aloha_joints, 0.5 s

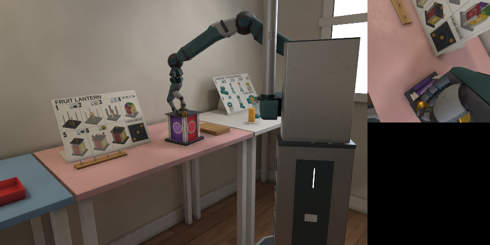R joints -89 46 74 59 12, 49 567 176, -14 -58 -80, 18 78 -60, 14, tips 16 34 124, 21 62 125, 4 64 126. Torso joints 690. Base. Camera -1225 225 437, 94 25 -24, 25 -97 -4
[-1.552, 0.811, 1.298, 1.031, 0.214, 0.14, 0.016, 0.034, 0.124, 0.021, 0.062, 0.125, 0.004, 0.064, 0.126, 0.690, 0.000, 0.000, 0.000]

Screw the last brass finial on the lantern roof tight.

[-1.618, 0.810, 1.290, 1.039, -0.731, 0.31, 0.016, 0.025, 0.124, 0.021, 0.070, 0.125, 0.004, 0.069, 0.126, 0.691, 0.000, 0.000, 0.000]
